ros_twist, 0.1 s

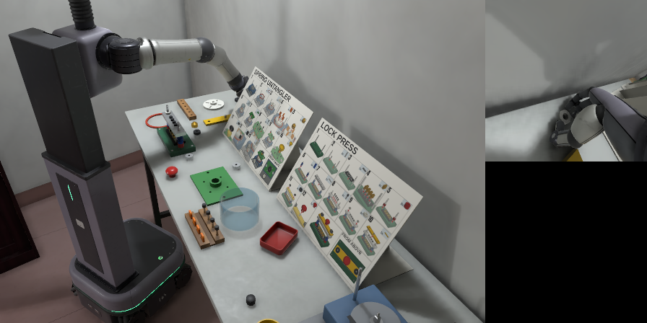R 595 -312 -3, 15 0 -99, 0 -100 0, 15, tips 14 20 90, 14 58 91, 6 37 62, -8 34 55. Base. Camera -767 -1239 887, 66 49 -57, 59 -81 -2

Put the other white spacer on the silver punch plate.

twist: {linear: {x: 0.000, y: 0.000, z: 0.000}, angular: {x: 0.00, y: 0.00, z: 0.00}}
gripper: {position: 0.011}
thumb: {thumb_x: 0.000, thumb_y: 0.000, thumb_z: 0.000}
index: {index_x: -0.001, index_y: -0.016, index_z: 0.000}
middle: {middle_x: 0.000, middle_y: 0.000, middle_z: 0.000}
ring: {ring_x: 0.000, ring_y: 0.000, ring_z: 0.000}
cmd_vel: {linear: {x: 0.000, y: 0.000}, angular: {z: 0.00}}
